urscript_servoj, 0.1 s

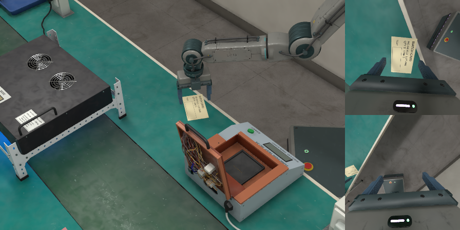R joints 48 0 68 0 -116 0, 725 -240 325, 0 0 -100, 0 -100 0, 110. L joints 30 -2 54 -2 -84 -74, 652 215 45, 0 0 -100, -97 -26 0, 90. Torso joints 918. Camera 488 1674 1394, 12 -71 -70, -99 -11 -6
servoj([0.8344, -0.0004, 1.1849, -0.0015, -2.0175, -0.0001]) # right
rq_move(0) # right
servoj([0.5226, -0.0389, 0.9432, -0.0331, -1.4582, -1.2858]) # left
rq_move(46) # left
set_torso([0.918])

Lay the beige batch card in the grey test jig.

servoj([0.5423, -0.0382, 0.8338, -0.0327, -1.3691, -1.2827]) # left
rq_move(54) # left
